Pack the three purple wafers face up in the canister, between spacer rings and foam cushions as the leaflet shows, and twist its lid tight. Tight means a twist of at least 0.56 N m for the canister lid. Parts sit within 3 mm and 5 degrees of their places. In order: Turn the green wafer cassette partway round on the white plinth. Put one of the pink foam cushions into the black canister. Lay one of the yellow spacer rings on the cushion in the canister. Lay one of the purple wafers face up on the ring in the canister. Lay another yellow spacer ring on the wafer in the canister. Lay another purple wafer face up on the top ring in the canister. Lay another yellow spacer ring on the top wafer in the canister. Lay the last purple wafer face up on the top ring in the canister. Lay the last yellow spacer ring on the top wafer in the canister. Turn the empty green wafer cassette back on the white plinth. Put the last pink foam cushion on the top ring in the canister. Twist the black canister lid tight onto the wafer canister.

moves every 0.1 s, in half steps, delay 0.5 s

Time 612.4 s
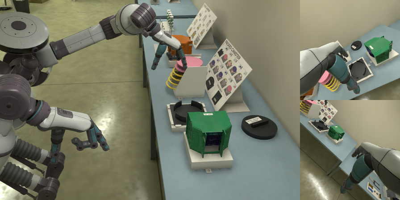C534 R451643393507600496595494530086t521486652i522629653m508554593e354675369 L523650538499600500400499492085t522514652i522371653m508446593e449637632

R501486507496494499500e510492501
R501488507496494499500e511492503
R503492506496496499500e510496501
R507496504e510498501 Le501502499
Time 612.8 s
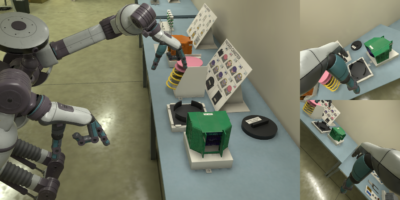C534 R451640395509599494593494535086t521486652i522629653m508554593e357674369 L523650538499600500400499492085t522514652i522371653m508446593e449637632

R510500504e510498501 Le501500499
R514504503e508502503
R518514501503502503500e507504501
R521518501506506503500e507506501
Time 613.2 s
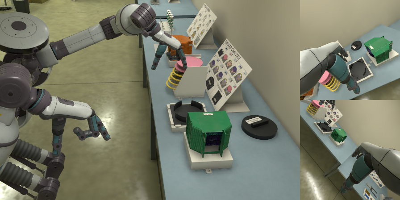C534 R452637397511599491592494539086t521486652i522629653m508554593e359673369 L523650538499600500400499492085t522514652i522371653m508446593e449637632

R525524503506508503500e510510501 Le497496503
R528528503506508503500e510514501
R531530503507508504500e507510501
R531532503507510504500e514512503
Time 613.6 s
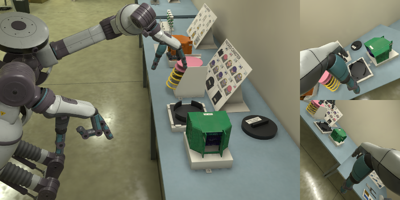C534 R455638397510599491592494539086t521486652i522629653m508554593e361673369 L523650538499600500400499492085t522514652i522371653m508446593e449637632

R531530506506510503500e514514503
R531534508506508503500e517514503
R533532510504508504500e517510503
R531530508504508504500e517510503
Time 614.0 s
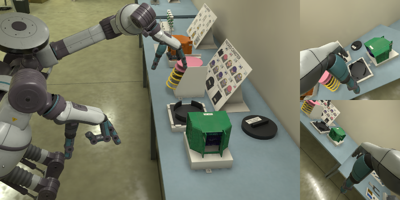C534 R461644398506600496594495533086t521486652i522629653m508554593e363675369 L523650538499600500400499492085t522514652i522371653m508446593e449637632

R531528508506508503500e514508503
R531532511506508503500e514512503
R533530513506508503500e518510504
R534530514504508504500e518512504
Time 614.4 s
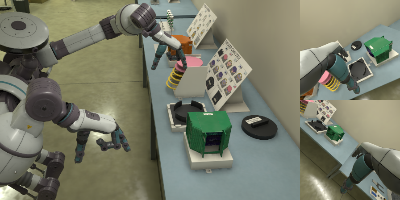C534 R467651400503600499596498527086t521486652i522629653m508554593e366677370 L523650538499600500400499492085t522514652i522371653m508446593e449637632

R533528516503508503500e518510504
R531530517503506503500e518512504
R531526517503506503500e518510504
R531526517503508503500e518506504
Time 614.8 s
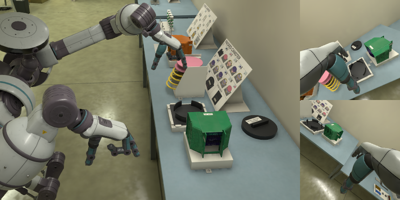C534 R474657402500600503598500521086t521486652i522629653m508554593e369678371 L523650538499600500400499492085t522514652i522371653m508446593e449637632

R531524517501506501500e518502504
R530522518501506501500e518500504
R527518518500506500500e518496504
R524518518499504501500e514494503
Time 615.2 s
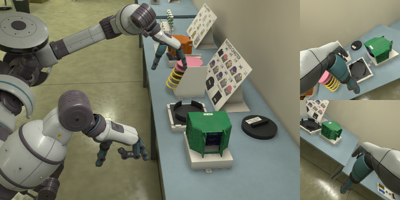C534 R481663406497600506599502516086t521486652i522629653m508554593e373679371 L523650538499600500400499492085t522514652i522371653m508446593e449637632

R523516520499502501500e514494503
R521510518497502500500e516496504
R518508518e516494504
R518506518496502499500e511490503
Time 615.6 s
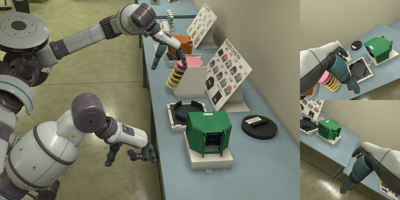C534 R487668410495600506599504511086t521486652i522629653m508554593e377679372 L523650538499600500400499492085t522514652i522371653m508446593e449637632

R517504520e516492504
R517500520496502499500e516492504
R516502518496500499500e516490504
R514500517496500499500e511490503
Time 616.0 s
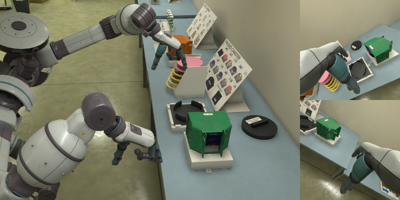C534 R492670414495600505599505510086t521486652i522629653m508554593e381678373 L523650538499600500400499492085t522514652i522371653m508446593e449637632

R511498517494500497500e511488503
R511498517494500497500e513488504
R511498517496500499500e513488504
R513496516496500499500e513486504
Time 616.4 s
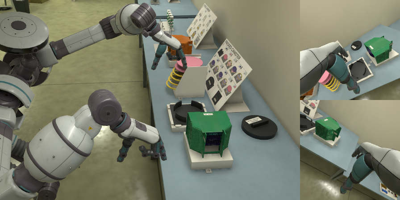C534 R495671418495600501599505509086t521486652i522629653m508554593e384677374 L523650538499600500400499492085t522514652i522371653m508446593e449637632

R511498514494500497500e507488501
R510496513494500497500e508488503
R508496511496500499500e508488503
R508496511496500499500e508490503
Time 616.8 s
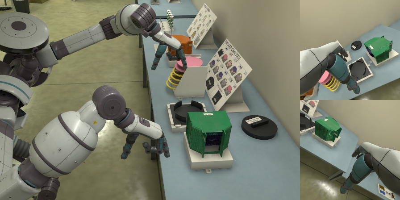C534 R498670421496600498600504509086t521486652i522629653m508554593e387674375 L523650538499600500400499492085t522514652i522371653m508446593e449636632

R508498511496500499500e508488503
R508496511494500497500e510486504
R507494510494502497500e504486501
R507496510e504488501
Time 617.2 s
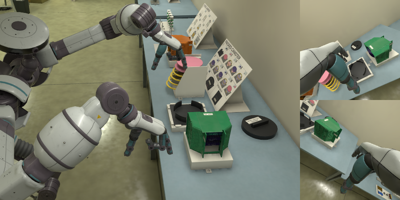C534 R500669424497600494600503508086t521486652i522629653m508554593e389672376 L523650538499600500400499492085t522514652i522371653m508446593e449637632

R506496508496500499500e504490501
R507496507496500499500e504490501
R506496506496500499500e504490501
R504494507496500499500e504492501
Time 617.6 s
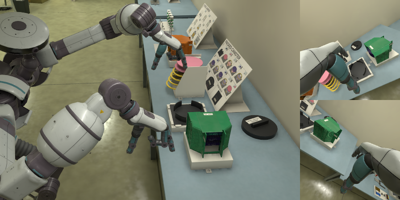C534 R502669426499599490600502508086t521486652i522629653m508554593e391669376 L523650538499600500400499492085t522514652i522371653m508446593e449637632

R503496506e504492501
R504496504497502497500e500494500
R504496504497502497500e503490500
R503498506497500500500e504492501
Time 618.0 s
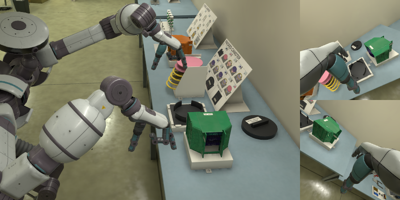C534 R503668427499599487600501507086t521486652i522629653m508554593e392667377 L523650538499600500400499492085t522514652i522371653m508446593e449637632

R501496504497500500500e504494501
R503498503e503496500
R503496503499500499500e501496499
R501498501499500499500e501496499
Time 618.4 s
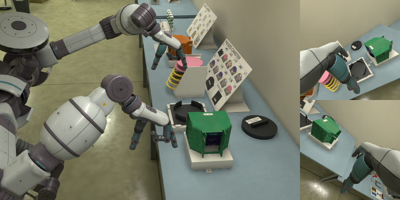C534 R504667428501599485600500506086t521486652i522629653m508554593e393665377 L523650538499600500400499492085t522514652i522371653m508446593e449637632

R501500501e501496501
R501500501e501498501
Re501498501
R500500500497500500500
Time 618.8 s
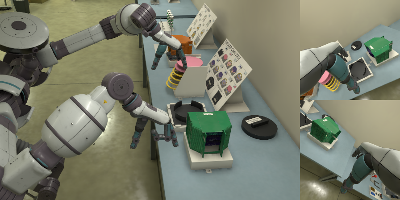C534 R505666429501599483600500506086t521486652i522629653m508554593e394664378 L523650538499600500400499492085t522514652i522371653m508446593e449637632

hold
R500500500500500500500
hold
hold
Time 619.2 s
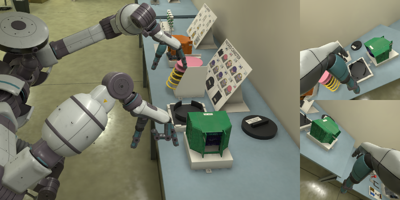C534 R505666429501599483600500506086t521486652i522629653m508554593e394663378 L523650538499600500400499492085t522514652i522371653m508446593e449637632

hold
hold
hold
hold
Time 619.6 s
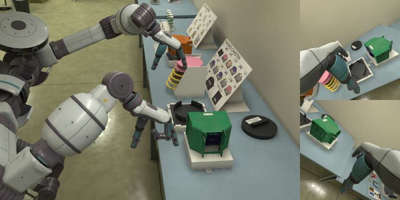C534 R505666429501598482600500506086t521486652i522629653m508554593e394663378 L523650538499600500400499492085t522514652i522371653m508446593e449637632

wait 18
R500502520t500503501i500494502 L500502506504504499500t500497501i500510502
R506504542497500500500t500505501 L500506511508510500500t500494501i500514502
R525504568494500500500t500504501e554490525 L499512521516518501500t500491501i500515501e500500503
R548504585492500500500t500504501e576484540 L500516531523524500500t500490500i500512500e492500520
R569504589492500500500 L500518534524528499500t500490500i500510500e490500524
R583506581492500500500 L500516534524530499500t500489500i500510500e490498524
R592506569493500499500 L499518533525528500500t500489500i500511500
